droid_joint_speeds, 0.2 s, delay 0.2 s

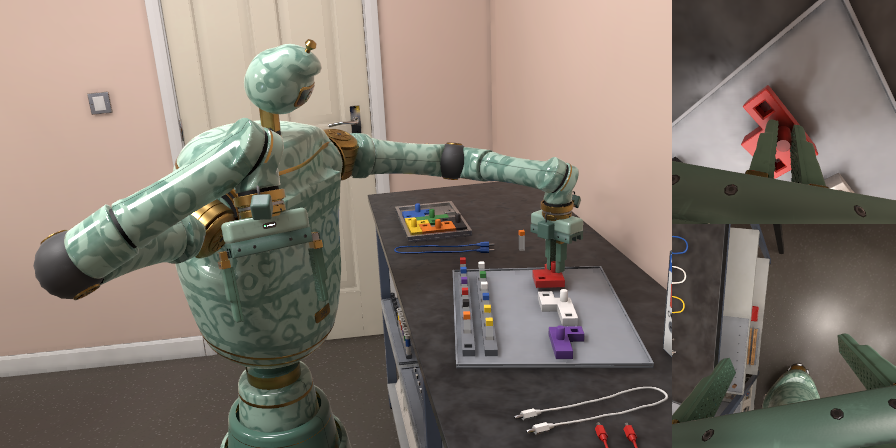R joints 158 83 -116 125 -139 143 -159, 368 -422 300, 23 -20 -95, -62 -78 1, 110. L joints 78 52 -70 77 113 -110 121, 553 381 48, 0 -1 -100, 88 -47 0, 15. Torso joints 307. Base. Camera 887 -1104 702, -49 80 -33, 86 49 -9

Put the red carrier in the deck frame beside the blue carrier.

[0.00, -0.01, 0.00, 0.01, 0.00, 0.01, 0.01, 0.00, 0.06, 0.58, 0.10, 0.59, 0.38, -0.30, -0.45, 1.00, 0.000, 0.000, 0.000, 0.00]
